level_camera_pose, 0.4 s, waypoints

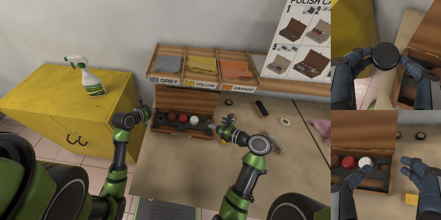R 270 587 362, -2 58 82, 100 0 3, 58, tips 0 -38 145, 12 37 147, -12 37 147. L -121 619 462, -8 67 74, 100 1 10, 48, tips 0 32 145, 12 -32 146, -12 -32 147. Base. Camera 1531, 0 80 60, 100 0 0
R567647340498558582600500503058t500500500i500500500m500500500 L470655365492567574600501510048t500500500i500500500m500500500 B500500500

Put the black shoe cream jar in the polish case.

Ri500501500 L480654357472567569593500538033t500487497i500511498m500511498
